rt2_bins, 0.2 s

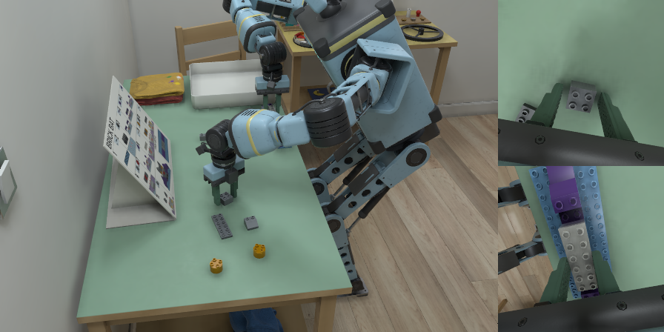R 308 -28 81, 0 0 -100, 100 2 0, 31. L 506 357 17, 1 0 -100, -85 -52 -1, 48. Base. Camera 559 1457 893, -9 -81 -57, -99 12 -1

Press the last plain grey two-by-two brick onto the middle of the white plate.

0 128 128 121 128 128 128 254 128 128 128 128 128 128 231 128 128 128
